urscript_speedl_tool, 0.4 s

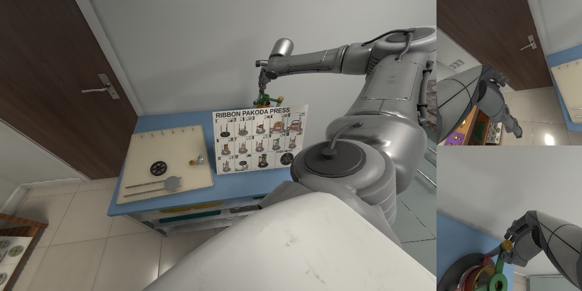R 247 420 767, 2 100 -1, 5 1 100, 31, tips 15 27 134, 25 74 136, 7 74 135, -11 43 71. L -560 176 176, 0 100 0, 57 0 -82, 104, tips 9 10 133, 25 -112 135, 7 -113 135, -11 -113 131. Base. Head -35 50. Camera 641, 0 77 64, 100 0 0

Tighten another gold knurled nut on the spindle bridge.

speedl(in_tool([-0.004, -0.001, 0.001, 0.01, -0.01, -1.52]), a=5) # right
rq_move(207) # right
set_thumb([0.002, 0.009, 0.000]) # right
set_index([0.000, -0.002, 0.000]) # right
set_middle([0.000, -0.003, 0.000]) # right
set_ring([0.000, 0.000, 0.000]) # right
speedl(in_tool([0.001, -0.001, 0.000, 0.00, 0.00, 0.00]), a=5) # left
rq_move(0) # left
set_thumb([0.000, 0.000, 0.000]) # left
set_index([0.000, 0.000, 0.000]) # left
set_middle([0.000, 0.000, 0.000]) # left
set_ring([0.000, 0.000, 0.000]) # left
set_base([0.000, 0.000, 0.000])
set_head([0.00, 0.00])
